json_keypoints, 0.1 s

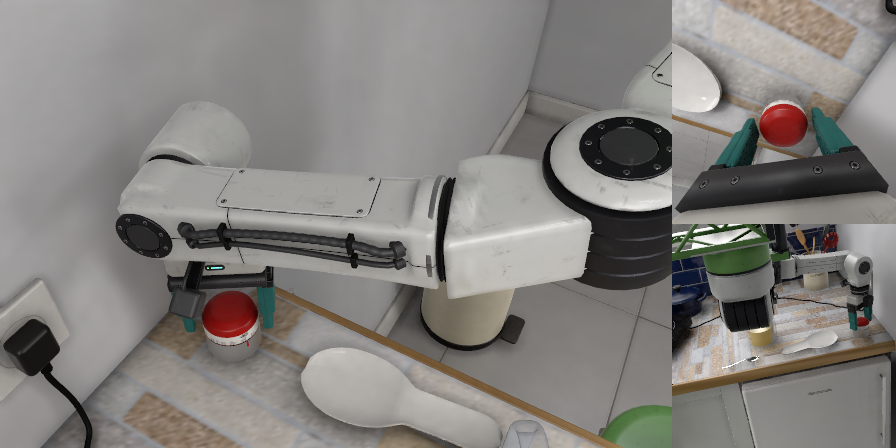R 724 412 52, 0 0 -100, 84 55 0, 75. Camera 415 720 618, 35 -61 -71, -87 -50 0
{"arm": {"points": [724.6, 411.4, 171.9, 684.9, 385.8, 51.9, 764.1, 437.7, 51.9]}}

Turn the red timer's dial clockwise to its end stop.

{"arm": {"points": [724.6, 411.2, 171.6, 701.9, 369.7, 51.5, 746.7, 453.0, 51.6]}}
